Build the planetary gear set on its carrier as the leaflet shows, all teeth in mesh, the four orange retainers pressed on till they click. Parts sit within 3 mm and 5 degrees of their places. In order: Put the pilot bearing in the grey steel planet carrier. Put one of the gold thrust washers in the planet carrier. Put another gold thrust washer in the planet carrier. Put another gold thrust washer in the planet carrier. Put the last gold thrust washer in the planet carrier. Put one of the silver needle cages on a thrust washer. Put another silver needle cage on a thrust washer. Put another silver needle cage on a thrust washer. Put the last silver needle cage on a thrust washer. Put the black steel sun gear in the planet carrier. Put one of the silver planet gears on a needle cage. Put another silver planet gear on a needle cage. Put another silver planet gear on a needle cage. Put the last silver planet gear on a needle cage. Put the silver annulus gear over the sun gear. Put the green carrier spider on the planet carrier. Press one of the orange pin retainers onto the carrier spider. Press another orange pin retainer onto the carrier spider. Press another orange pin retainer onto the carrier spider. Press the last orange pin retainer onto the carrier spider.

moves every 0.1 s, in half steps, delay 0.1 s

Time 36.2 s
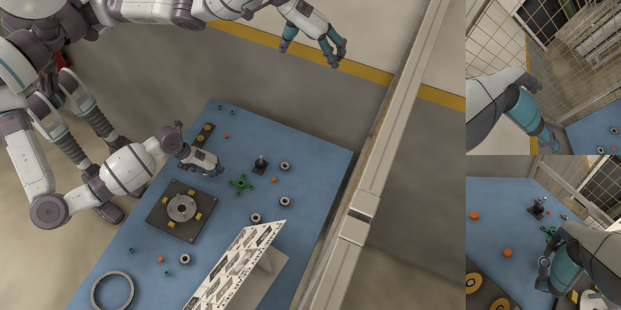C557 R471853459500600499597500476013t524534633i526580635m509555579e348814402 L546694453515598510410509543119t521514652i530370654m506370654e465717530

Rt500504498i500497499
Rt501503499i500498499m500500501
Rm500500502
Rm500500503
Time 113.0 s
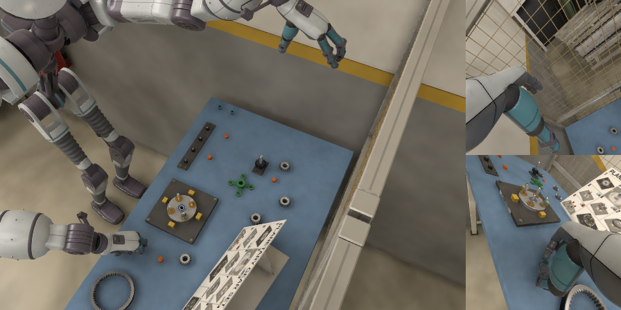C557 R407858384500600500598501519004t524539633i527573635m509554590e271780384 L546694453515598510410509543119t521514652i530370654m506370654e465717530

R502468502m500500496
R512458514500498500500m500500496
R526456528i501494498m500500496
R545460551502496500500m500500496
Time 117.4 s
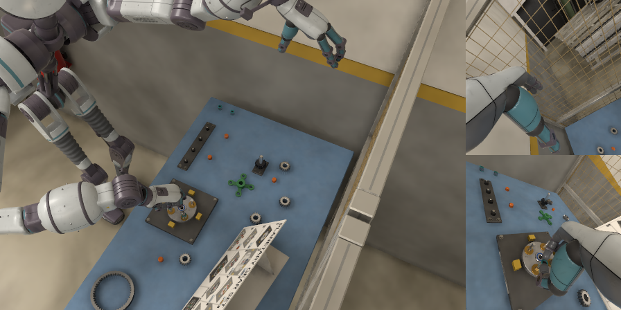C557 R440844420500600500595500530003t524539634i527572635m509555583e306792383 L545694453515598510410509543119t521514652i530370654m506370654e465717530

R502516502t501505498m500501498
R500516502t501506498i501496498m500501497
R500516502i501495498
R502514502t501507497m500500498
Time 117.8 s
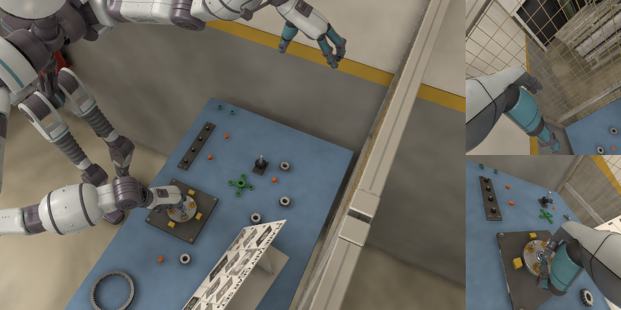C557 R440846420500600501595500530004t525539634i527571635m509555581e306793383 L545694453515598510410509543119t521514652i530370654m506370654e465717530

R502512502i501496498
R502510502t500505498i500497498
R500512502t500506498i500496498
R502512502t501507497
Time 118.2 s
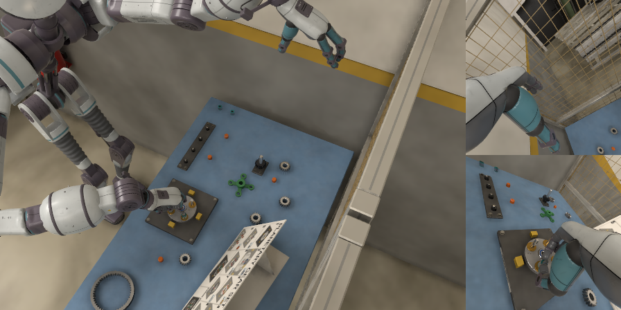C557 R440849420500600501595500530004t525539634i527571635m509555579e306794383 L545694453515598510410509543119t521514652i530370654m506370654e465717530

R502510502
Rt501506498
Rt501507498
hold
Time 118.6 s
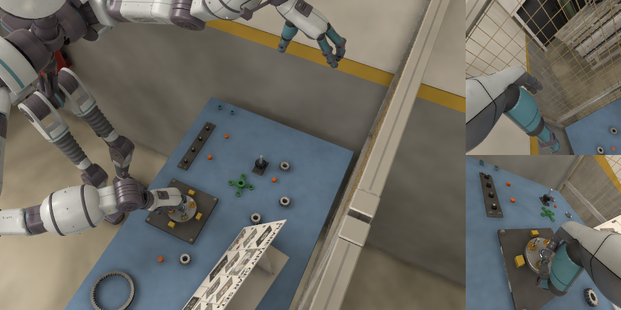C557 R440850420500600500595500530004t524539634i527571635m509555579e305795384 L545694453515598510410509543119t521514652i530370654m506370654e465717530

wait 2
R500502500t500503499i500498499
R500498500t500499500i500500501
R500498500i500501500
hold
Rt500499500i500502500
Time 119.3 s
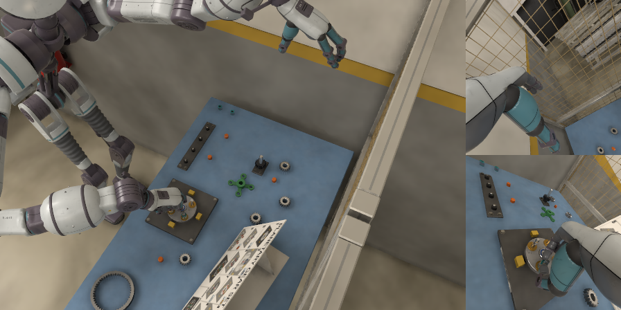C557 R441849420500600500595500530005t524538634i527571636m509555579e305795384 L546694453515598510410509543119t521514652i530370654m506370654e465717530

R500496500t500498500i500502500
R500486500t500495500i499506500m500500502
R500470502t500495500i499509500m500499507
R504452512498496500500t500497500m500500507
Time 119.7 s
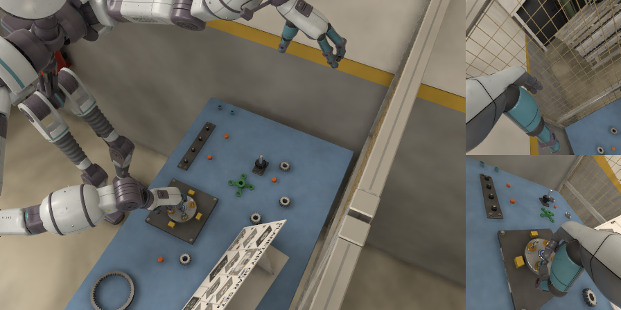C557 R440848420500600500595500530011t524535634i527576635m509555580e305794383 L546694453515598510410509543119t521514652i530370654m506370654e465717530

R512444530498494500500t500501500i500503500m500500508
R523460566500492500500t500499500i499503500m500500507e546494501
R531482598502490502500
R539496616500488502500m500500503
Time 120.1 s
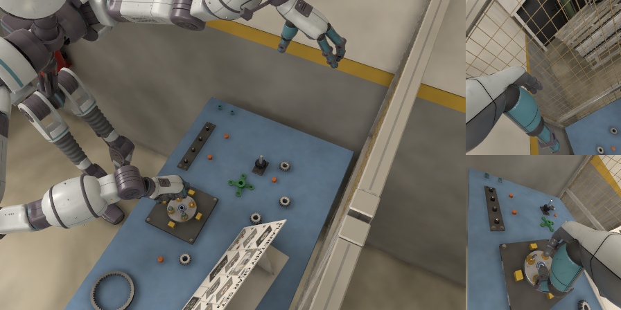C557 R443839429500600500594500534015t524533633i526582636m509555591e310792383 L545693453515598510410509543119t521514652i530370654m506370654e465716530

R541500616500488500500
R539502616500488500500
R537504614500488500500e582524527
R537506614500488500500e586522531
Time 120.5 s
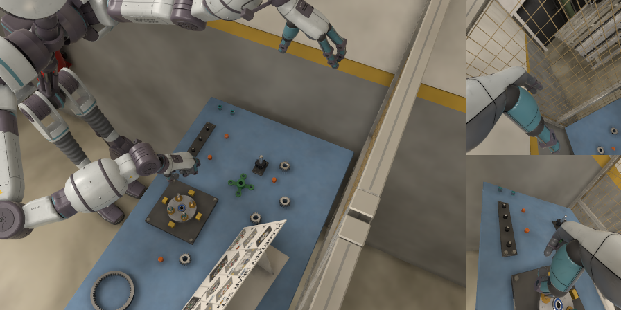C557 R451839452499600500591501542017t524532633i525584636m509555592e326798387 L546694453515598510410509543119t521514652i530370654m506370654e465717530

R537510614500488498500e584524537
R539512616502488498500e583528543
R539512616502488500500e585526547
R539512614500488500500e587524553
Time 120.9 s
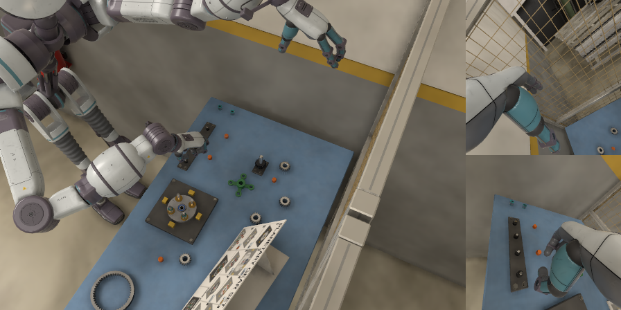C557 R459841475500600500587500549017t524532633i525584636m509555592e343802394 L546694453515598510410509543119t521514652i530370654m506370654e465716530

R537510614500488500500e585522557
R539508614500490498500e583518559
R537510616500488498500
R537512616500488498500
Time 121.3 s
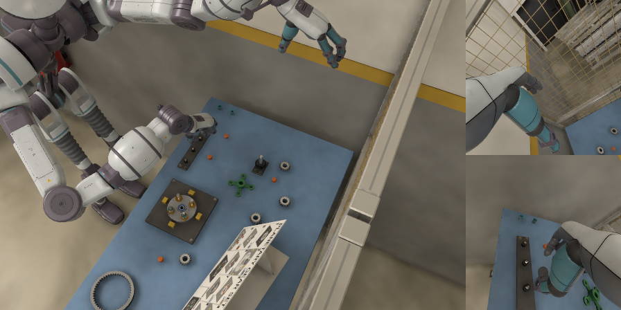C557 R467843498499600499583501556017t524532633i525584636m509555592e361807405 L546694453515598510410509543119t521514652i530370654m506370654e465716530

R539510614502488498500
R537512614502490500500
R537510612500490500500e571506577
R535510606500488498500e567500573
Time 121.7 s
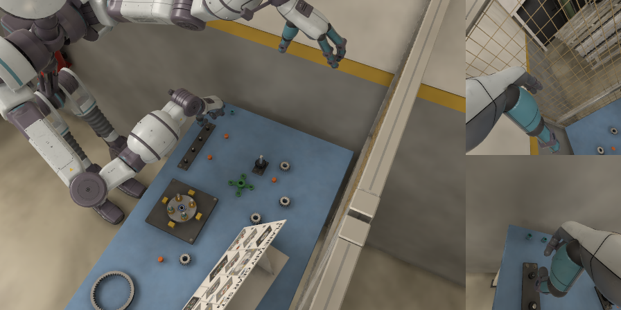C557 R475845521499600500578501562017t524532633i525584636m509555592e377810419 L546694453515598510410509543119t521514652i530370654m506370654e465716530

R533508596500488498500
R525512578502490498500
R519512560502490498500
R512518536500492498500
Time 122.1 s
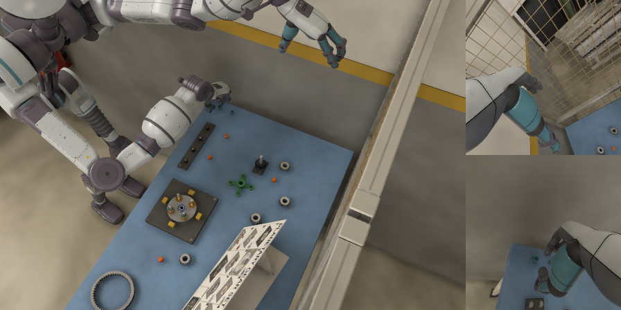C557 R482847539500600499573501568017t524532633i525584636m509555592e390810434 L546694453515598510410509543119t521514652i530370654m506370654e465717530

R506518520
R502514504
hold
R500500500
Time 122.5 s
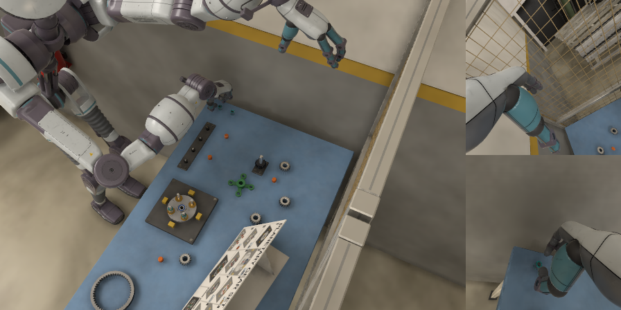C557 R483851543500600499571501570017t524532633i525584636m509555592e392811438 L546694453515598510410509543119t521514652i530370654m506370654e465717530

hold
hold
R500510506502498500500
R500522510
R500532508
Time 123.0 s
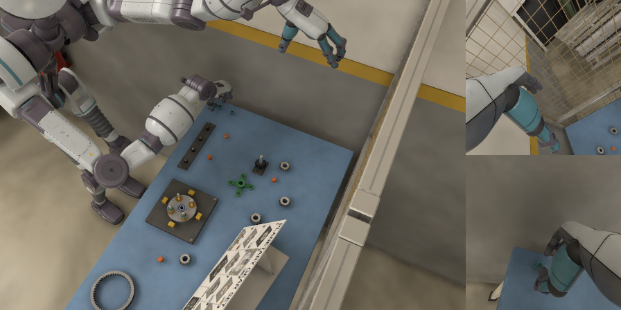C557 R483852544500600500571500571017t524532633i525584636m509555592e392812438 L546694453515598510410509543119t521514652i530370654m506370654e465717530

R502534502t500502500i500498500
R500528500t500505500i501494500
R498518500
R500506500i501494500
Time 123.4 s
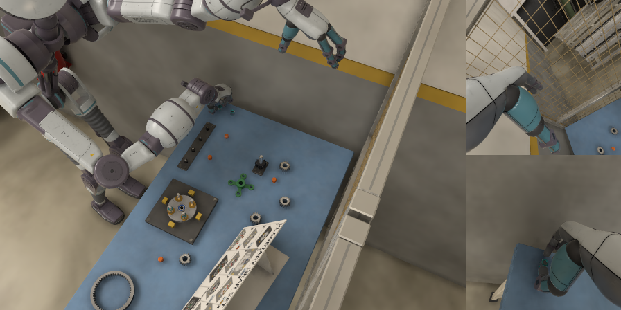C557 R483858544500600500570500571012t524535634i526580636m509555592e391815440 L546694453515598510410509543119t521514652i530370654m506370654e465717530

Rt500502500i501494500
Ri501495500
R500500500t500502500i501494500
Rt500499499i500499499
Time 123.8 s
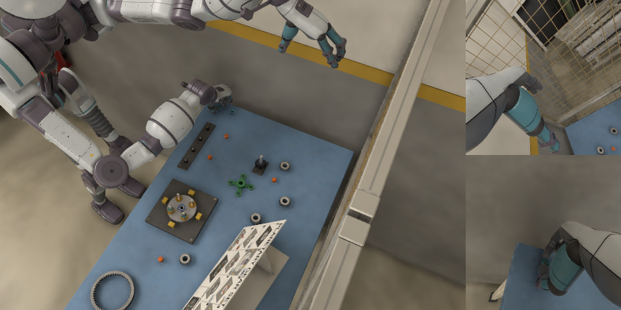C557 R483858544500600500570500571006t524538634i527573636m509555592e390815440 L546694453515598510410509543119t521514652i530370654m506370654e465717530

Rt500501498i500498498m500500499
Rt500504498i500497498m500499496
Ri500496498
R500494500t501505499i501495499m500500496
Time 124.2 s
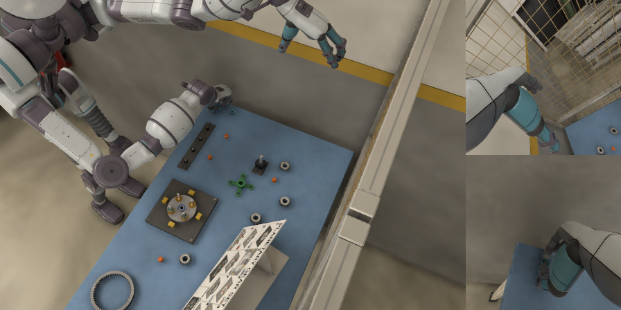C557 R483858544500600500570500571005t524538633i527572635m509554590e390815440 L546694453515598510410509543119t521514652i530370654m506370654e465717530

R500488500i501495498m500500496
R500474500t501506499i501494498m500500496
R498466496t500506498m500500496
R492458478500504500500m500500496e498476476
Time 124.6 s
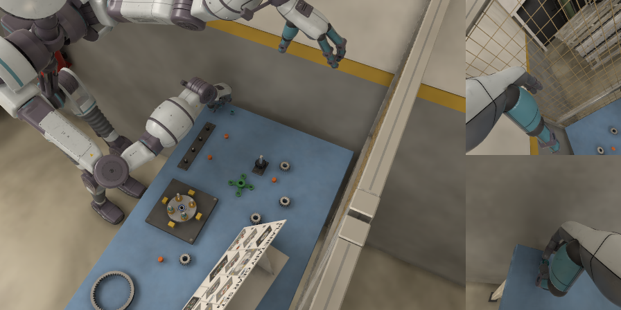C557 R483855544500600500570500571004t525539633i527572636m509554585e391814439 L546694453515598510410509543119t521514652i530370654m506370654e465717530

R485458452500508502500m500500496
R477466420500510500500m500500497
R469482398502510500500m500501497
R465492386500512502500
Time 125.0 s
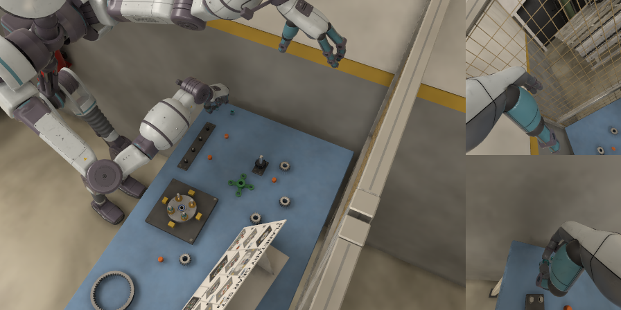C557 R479847533501600500574500567004t524539633i527572636m509554580e388811432 L546694454515598510410509543119t521514652i530370654m506370654e465716530

R465490386500512502500e433490419
R465488388500512502500e431484423
R465490388500512502500e427484425
R465488388498512502500
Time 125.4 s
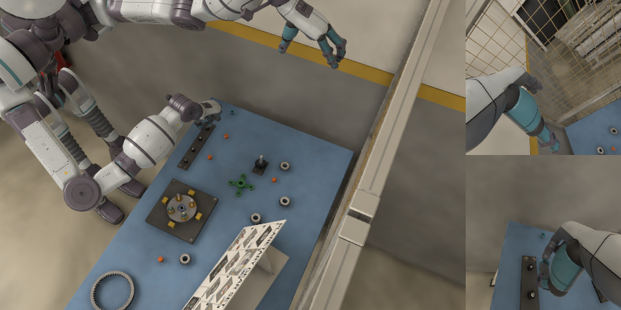C557 R472845511500600501580499561004t524539633i527572636m509555579e373810416 L546694453515598510410509543119t521514652i530370654m506370654e465717530

R463490388498512502500
R465490386500512500500
R465490386500514500500
R465490388500514502500e421476447
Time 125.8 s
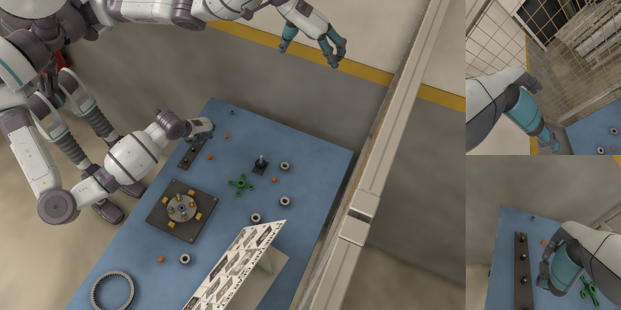C557 R465843488501600501584499554004t524539633i527572636m509555579e357807403 L546694453515598510410509543119t521514652i530370654m506370654e465717530

R465488390500512502500e421470449
R465490388498512502500
R465492388498512502500
R465490388500512502500
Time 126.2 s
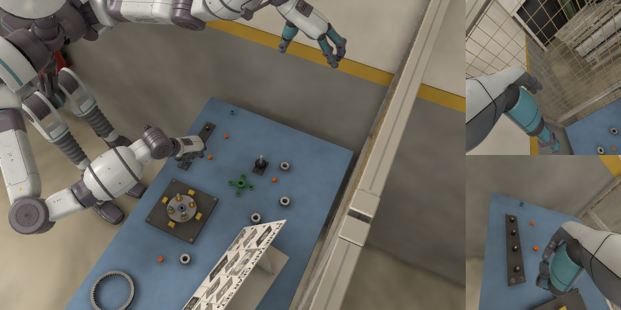C557 R457841465500600500589500546004t524539633i527572636m509555579e341802393 L546694453515598510410509543119t521514652i530370654m506370654e465717530

R465490388500512500500
R467490396500512500500e426470471
R471492408500512500500
R477496424500512502500
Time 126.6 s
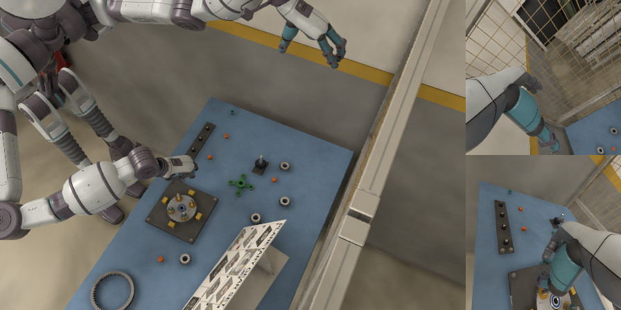C557 R450839444500600501592499538004t524539633i527572636m509555579e324797386 L546694453515598510410509543119t521514652i530370654m506370654e465717530

R481504440498512502500
R488512462498508500500
R494516480498506500500
R498512492
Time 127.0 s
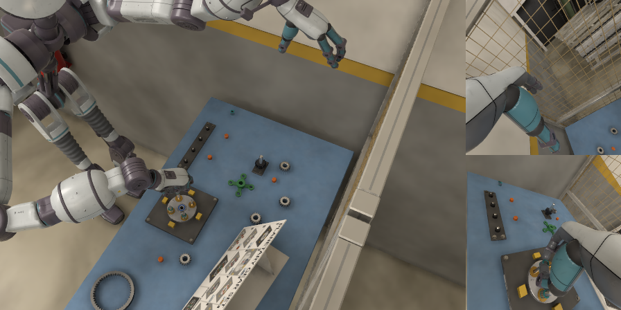C557 R446840433500600500595500532004t524539633i527572636m509555579e316794384 L546694453515598510410509543119t521514652i530370654m506370654e465717530

hold
R500500500500500500500
Ri501493496m500501500
hold
R502502502
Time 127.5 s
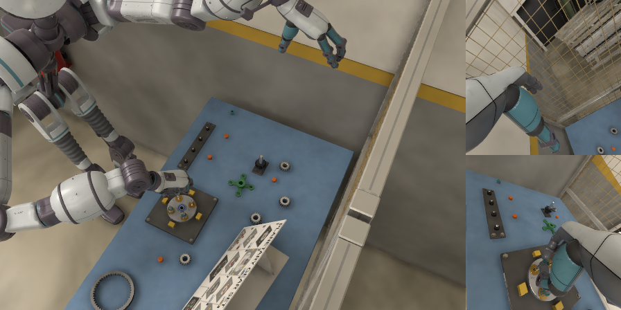C557 R446841432500600500595500531004t524539633i527572636m509555579e315795384 L546694453515598510410509543119t521514652i530370654m506370654e465717530

R504506504
R504510504
R502510502
R500510500
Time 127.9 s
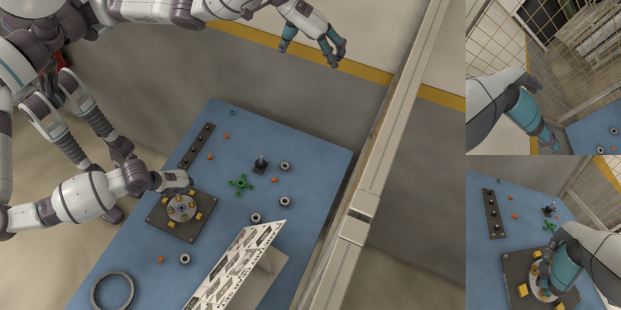C557 R447842433500600500595500531004t524539633i527572636m509556579e316796385 L546694453515598510410509543119t521514652i530370654m506370654e465717530

R500510500
R500512500
R500512502
R500512502
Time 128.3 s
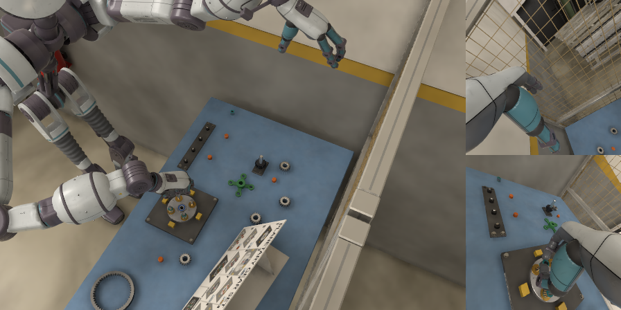C557 R447844433500600500595500531005t524539633i527571636m509556579e315796385 L545694453515598510410509543119t521514652i530370654m506370654e465717530

R500510502
R500512500
R500512500
R500512500
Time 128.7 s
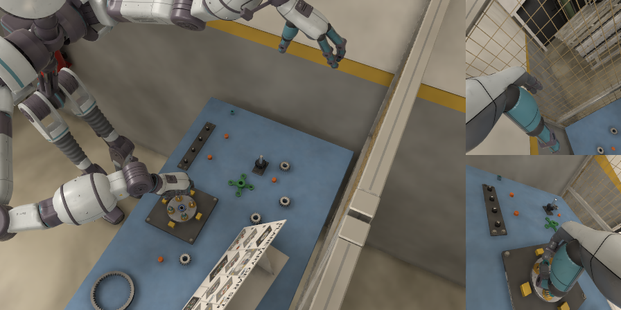C557 R447846433500600500595500531005t524539633i527571635m509556579e315797385 L546694453515598510410509543119t521514652i530370654m506370654e465717530

R502512500
R502512502
R502512500
R500510500t502506499i501494497
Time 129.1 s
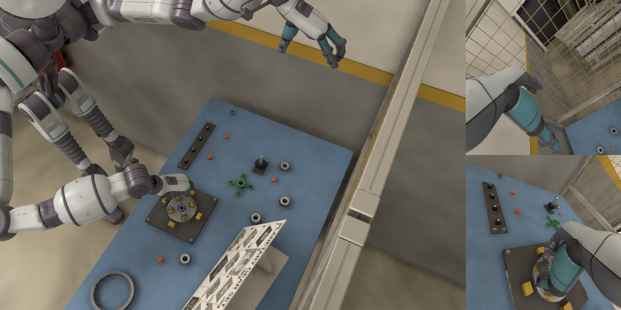C557 R447848433500600500595500531005t524538633i527571635m509556579e315798386 L546694453515598510410509543119t521514652i530370654m506370654e465717530

R500510500
R500510500
R502508500
R500506500
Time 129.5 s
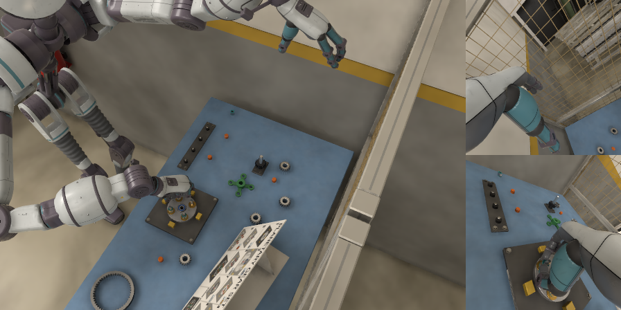C557 R447850433500600500595500531005t525538634i527571635m509556579e315799386 L546694453515598510410509543119t521514652i530370654m506370654e465717530

hold
hold
hold
R500502502t500503499i500497499
R500498502t500500501i500500501
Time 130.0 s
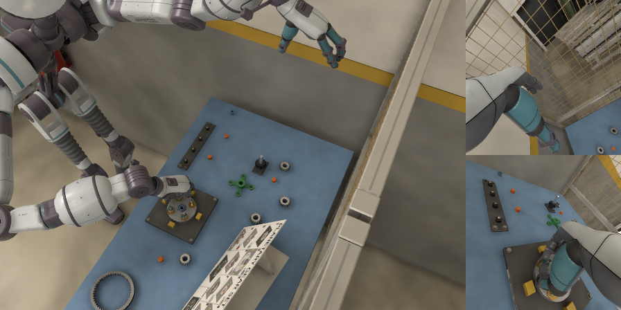C557 R447851433500600500595500531005t525538634i527571635m509556579e315799386 L546694453515598510410509543119t521514652i530370654m506370654e465717530

Rt500499500i500501500
hold
Rt500499499i500501499
R500498500t501499500i500502500
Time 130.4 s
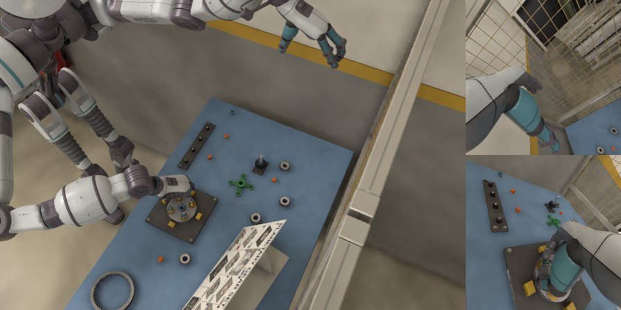C557 R447850433500600500595500531007t525537634i527572635m509556579e315799386 L546694453515598510410509543119t521514652i530370654m506370654e465717530

R500486498t500495500i499505500m500500501
R502470500t500494500i499509500m500499506e504482492
R506450508500498500500t499497500m500500507
R510440522500496500500t499501500i499504500m500500507
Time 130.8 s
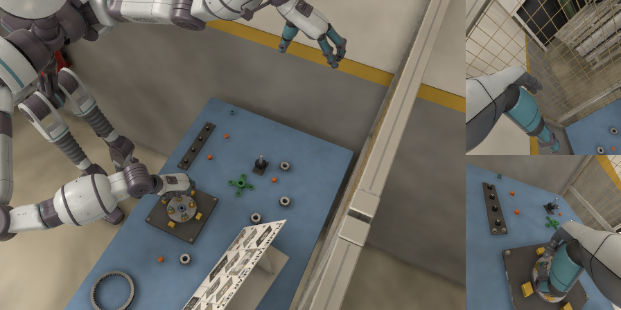C557 R447846433500600500595500531015t525531634i526579635m509555582e315798385 L546694453515598510410509543119t521514652i530370654m506370654e465717530

R525452554500494500500t499500500i499504500m500500507
R541478586500494500500m500499506
R551500609500492500500t500500499i500502500m500499505
R553506609500492500500t500501500e592522531
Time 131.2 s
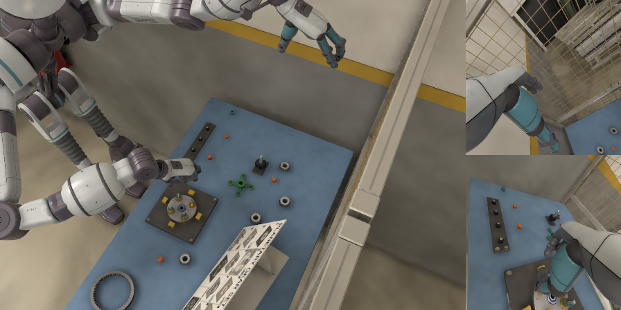C557 R453839446500600500594500534017t524532634i525584635m509555591e324797386 L545694453515598510410509543119t521514652i530370654m506370654e465717530

R551508609500494500500e590520535
R549510609500494500500e590522541
R547510609500492500500e587526547
R549510609500492500500e587524551
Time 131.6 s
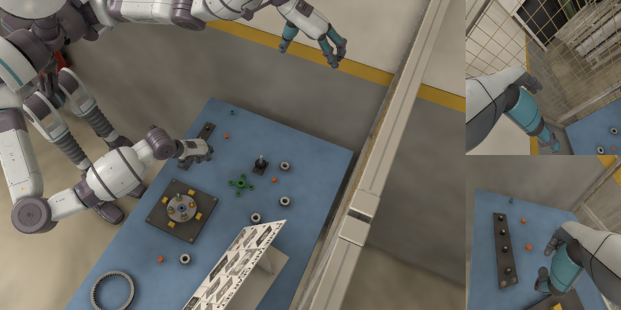C557 R463841467500600500592500539016t524533634i526584635m509554593e342802393 L546694453515598510410509543119t521514652i530370654m506370654e465716530

R549510607500494498500e585520553
R551512609500492498500
R549512607500492498500
R549510609500492498500
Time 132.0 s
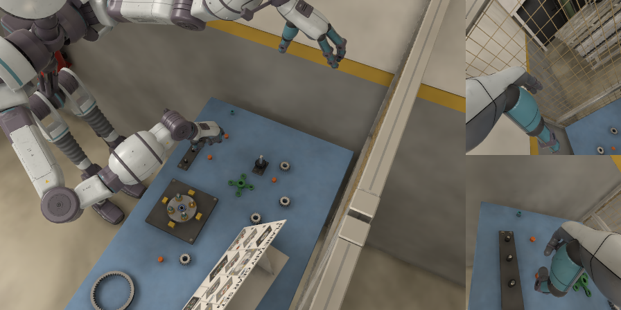C557 R474843489500600500590501544016t524533634i526584635m509554593e360806404 L546694453515598510410509543119t521514652i530370654m506370654e465717530

R549510607500494500500
R549512609500494500500e577508573
R549510607502494498500e573504573
R549512607500492498500e567504575
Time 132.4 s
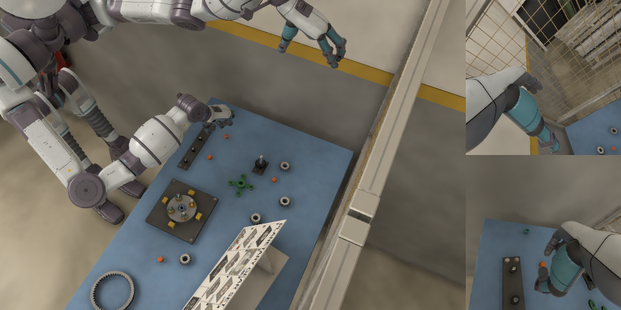C557 R484845510499600500588501548016t524533634i526584635m509554593e377809418 L546694453515598510410509543119t521514652i530370654m506370654e465716530

R545512599500492498500e561504575
R541508588500492498500e553500571
R533510572502494498500e539502558
R525514556502494498500
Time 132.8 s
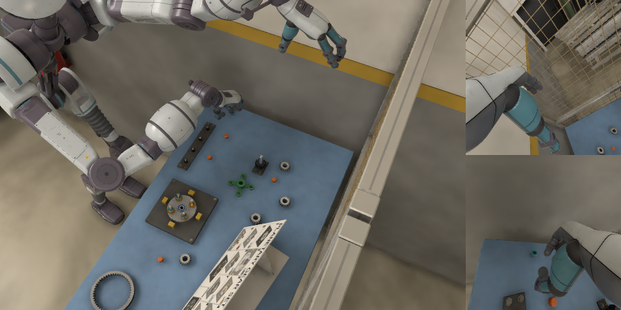C557 R493847529499600499585501553016t524533634i526584635m509554593e390809433 L546694453515598510410509543119t521514652i530370654m506370654e465716530

R516518534500496498500
R508518516
R504512506
hold
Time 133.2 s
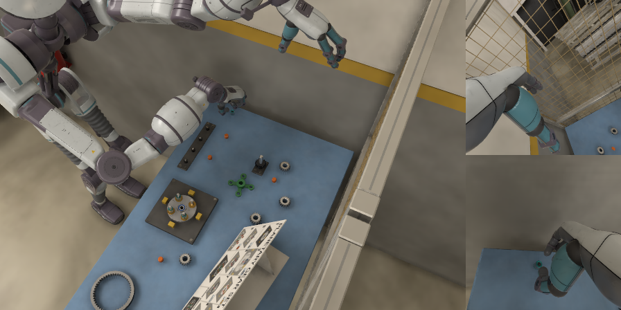C557 R496851536500600499584501555016t524533634i526584635m509554593e394810440 L546694453515598510410509543119t521514652i530370654m506370654e465717530

R500500500
hold
R500500500500498500500
hold
hold
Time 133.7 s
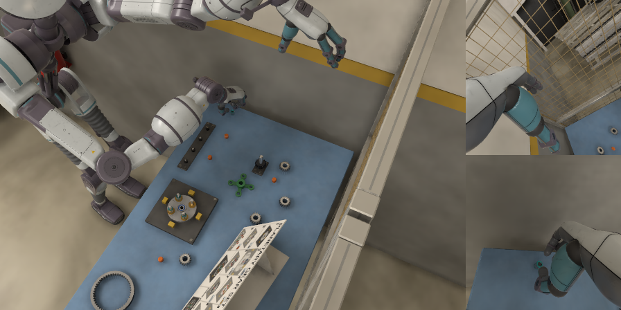C557 R496851536500600500583500555016t524533634i526584635m509554593e394810440 L546694453515598510410509543119t521514652i530370654m506370654e465717530

hold
R500510502
R502522506502500500500
R502534506
R502534504t500501500i500498500
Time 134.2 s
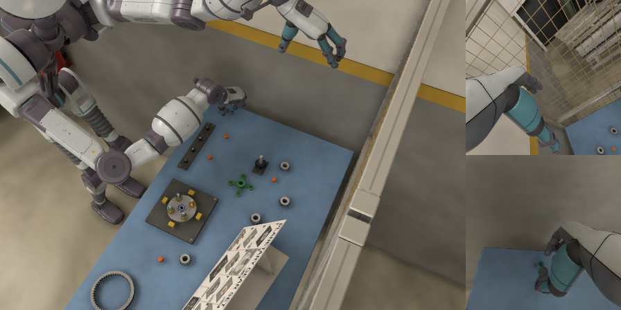C557 R496853537500600500583500555016t524533634i526584635m509554593e394811441 L546694453515598510410509543119t521514652i530370654m506370654e465717530

R500526500t500505500i500495500
R500516500
R500508500i500495500
Ri500495500
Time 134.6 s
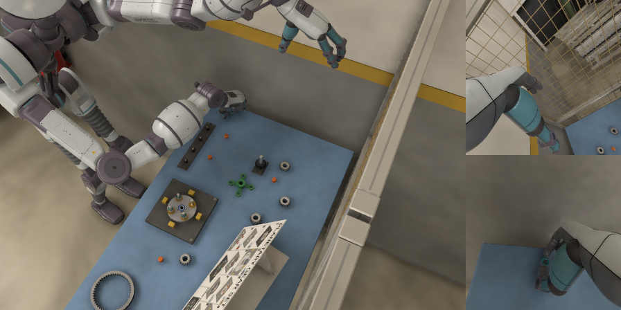C557 R496858537500600500583500556011t524536634i526580635m509554593e393814442 L546694453515598510410509543119t521514652i530370654m506370654e465717530

Rt500501500i500495500
Rt500502500i500495500
Rt500503500i500495500
Rt500500499i500499499
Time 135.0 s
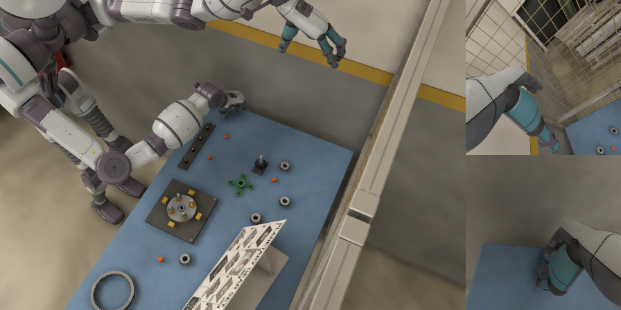C557 R496859537500600500583500556006t524538634i527574636m509554593e393814442 L546694453515598510410509543119t521514652i530370654m506370654e465717530

Rt501502498i501498498m500500499
Rt501504497i501496497m500499496
R500496500t501505498
R500488500t501505498i501495498m500500496
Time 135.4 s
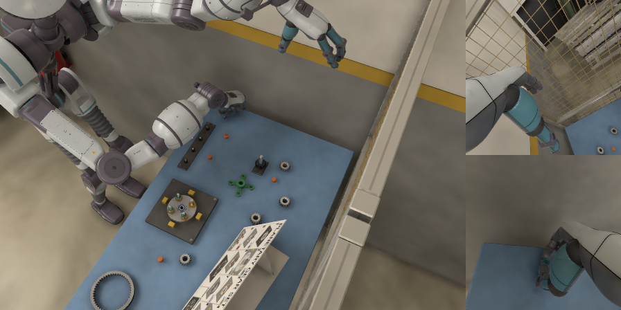C557 R496859537500600500583500556005t524539633i527573635m509554591e393814442 L546694453515598510410509543119t521514652i530370654m506370654e465717530

R500474500m500500496
R498464496m500500496
R492458476500502500500t500505499i500495498m500500496e498478474
R485458452500504500500e487478454
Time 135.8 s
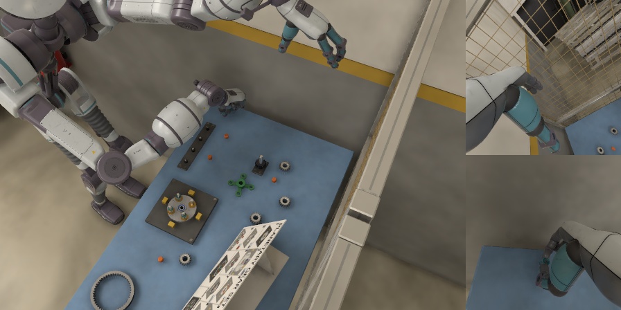C557 R496854537500600501583500555004t524539632i527573635m509554586e394812442 L546694453515598510410509543119t521514652i530370654m506370654e465717530

R475468420500506500500m500500496e467484436
R467480400500506502500e451494425
R465486386500508502500m500501497e441494419
R463488388500508502500e437492421
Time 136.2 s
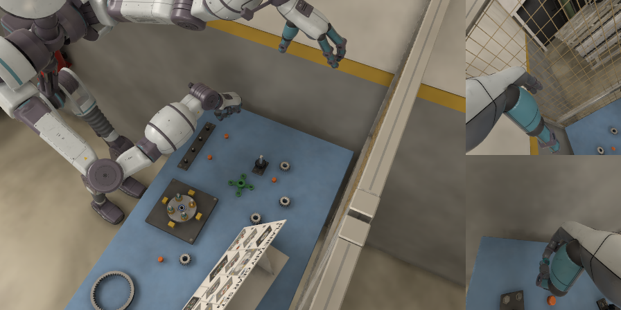C557 R492848523500600500585500552004t524539633i527573635m509554581e387809430 L546694453515598510410509543119t521514652i530370654m506370654e465717530

R463490388500508500500e433490425
R463488388500506500500m500501498
R463490388500506502500
R465490388500508502500
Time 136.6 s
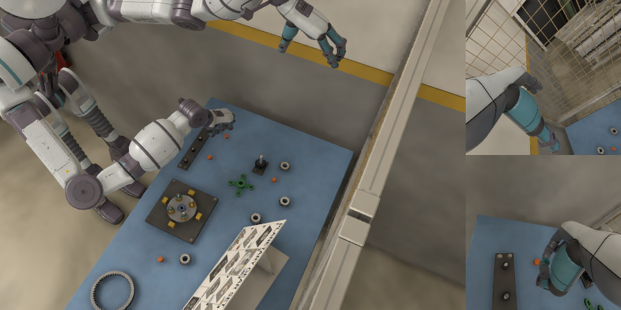C557 R484845501501600501588499548004t524539633i527573635m509555579e374808415 L546694453515598510410509543119t521514652i530370654m506370654e465717530

R465490390500508502500
R463490388498508502500e429478441
R463486388498508502500e429474443
R463488388500508502500e429476449
